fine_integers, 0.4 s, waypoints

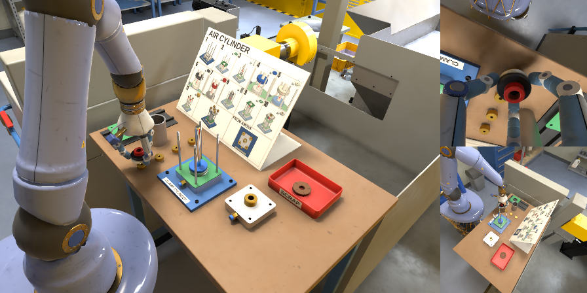R 356 213 51, 0 1 -100, 19 98 1, 44, tips 0 -32 147, 29 16 147, -22 13 148. Base. Camera 1 -407 646, 57 52 -64, 69 -72 3
35617,21300,5059,3015,31266,131,4380,0,-3187,14714,2852,1622,14748,-2153,1275,14751,0,0,0

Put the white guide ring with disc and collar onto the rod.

36415,19784,19679,6264,30766,15,2892,0,-2818,14611,2339,1266,14615,-1725,1058,14613,3,-1,0
